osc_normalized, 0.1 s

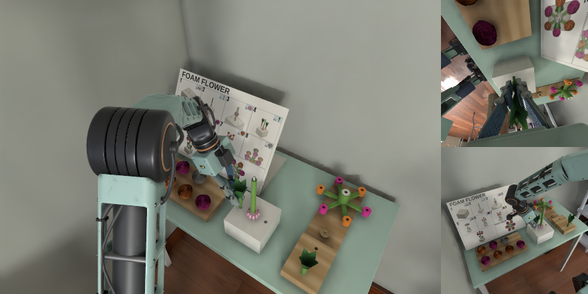R 476 121 121, 0 -44 -90, 100 0 0, 12. Base. Camera 84 -157 842, 53 43 -73, 58 -81 -6

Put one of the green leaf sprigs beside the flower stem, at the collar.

[0.000, 0.000, -0.018, 0.000, 0.000, 0.000, 1.00, 0.000, 0.000, 0.000]
